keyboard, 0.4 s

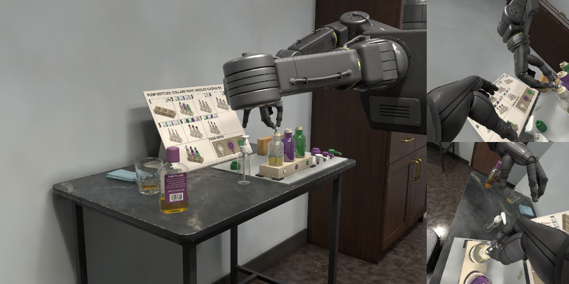R 190 224 1353, 23 97 2, -92 23 -31, 4, tips 12 30 105, 20 48 105, 6 45 106, -9 35 50, -18 34 45. L 84 177 1283, -7 77 64, 9 64 -76, 80, tips 13 7 104, 18 -86 105, 3 -85 106, -11 -86 103, -24 -86 87. Base. Camera 397, 0 20 98, 100 1 0

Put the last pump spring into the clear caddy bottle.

R> a2 s1 x4 L> x1
